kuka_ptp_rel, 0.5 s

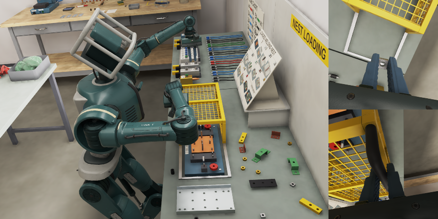R joints 92 5 -90 111 -96 57 15, 289 175 178, -3 55 -83, -100 -6 0, 14. L joints 89 89 -66 78 98 -113 -85, 350 573 260, 4 -21 -98, -98 -20 0, 15. Torso joints 386. Base. Camera 457 -1114 986, -15 84 -52, 99 11 -11

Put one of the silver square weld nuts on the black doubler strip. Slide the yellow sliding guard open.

R: PTP_REL {A1 -2.60, A2 -10.16, A3 0.17, A4 -10.61, A5 -3.80, A6 -4.21, A7 0.13}
R: GRIP(0.0)
L: GRIP(0.0)
